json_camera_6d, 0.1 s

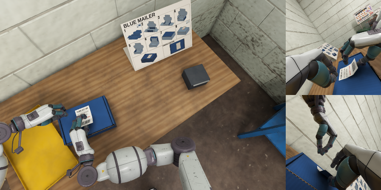R -294 139 857, -5 -51 86, -26 -82 -50, 30, tips 21 33 153, 30 83 155, 6 83 154. L -394 96 847, 33 6 94, -70 69 20, 0, tips 21 -55 151, 32 -65 154, 6 -61 153. Base. Camera 978, 0 -33 -94
{"right": {"position": [-0.294, 0.139, 0.857], "rotation": [-0.963, 0.254, 0.090, -0.264, -0.823, -0.503], "gripper": 0.030, "thumb": [0.021, 0.033, 0.153], "index": [0.030, 0.083, 0.155], "middle": [0.006, 0.083, 0.154]}, "left": {"position": [-0.394, 0.096, 0.847], "rotation": [0.633, 0.725, -0.273, -0.699, 0.686, 0.201], "gripper": 0.000, "thumb": [0.021, -0.055, 0.151], "index": [0.032, -0.065, 0.154], "middle": [0.006, -0.061, 0.153]}, "base": [0.000, 0.000, 0.000]}

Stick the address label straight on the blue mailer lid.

{"right": {"position": [-0.295, 0.137, 0.859], "rotation": [-0.955, 0.278, 0.102, -0.295, -0.866, -0.403], "gripper": 0.030, "thumb": [0.021, 0.034, 0.153], "index": [0.030, 0.083, 0.155], "middle": [0.006, 0.083, 0.155]}, "left": {"position": [-0.413, 0.100, 0.840], "rotation": [0.654, 0.712, -0.255, -0.667, 0.702, 0.250], "gripper": 0.000, "thumb": [0.024, -0.075, 0.143], "index": [0.029, -0.050, 0.148], "middle": [0.007, -0.056, 0.151]}, "base": [0.000, 0.000, 0.000]}
